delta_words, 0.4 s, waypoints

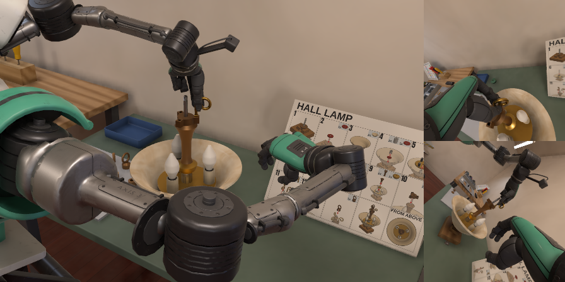R 138 513 826, -10 81 57, -62 -50 60, 28, tips 15 25 124, 24 68 125, 6 69 125, -10 40 66, -21 39 60. L -27 444 1016, 13 99 8, 9 6 -99, 4, tips 15 -36 125, 23 -53 126, 7 -56 125, -10 -43 56, -22 -42 51. Base. Camera 1504, 1 47 88, 100 -1 0

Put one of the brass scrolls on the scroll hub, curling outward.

R right 0 open 1t500500500i500500500m500500500r500500500l500500500 L left 9 up 39 away 3 cw 2 open 22t500509500i501485500m500489500r500501504l500502505 B500500500
